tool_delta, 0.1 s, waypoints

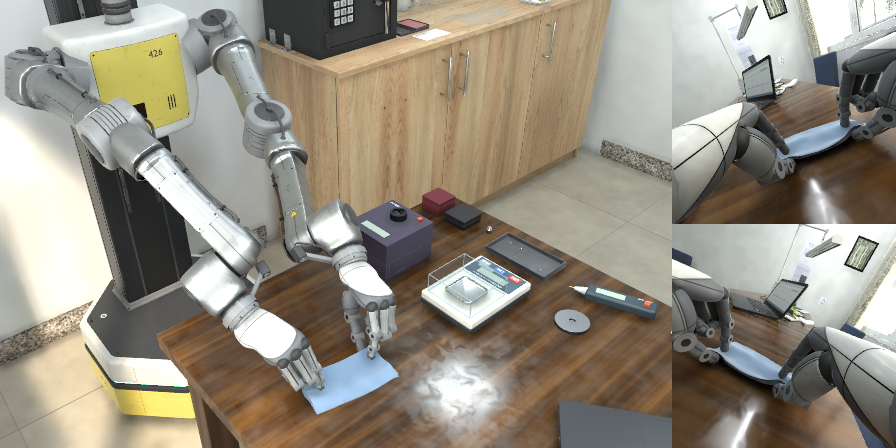R -60 784 729, 43 90 -8, 59 -35 -73, 3, tips 16 37 134, 17 64 136, 7 48 78, -11 44 71. L 30 786 800, -1 90 -43, -60 34 73, 1, tips 17 -39 133, 17 -64 135, 7 -47 79, -11 -44 71. Camera 1555, -2 55 84, 100 3 0

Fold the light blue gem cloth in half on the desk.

R501499498500500500504t500498500i500502500m500500502r500500500 L500501499500500500512t498511502i499497500m500500502r500500500
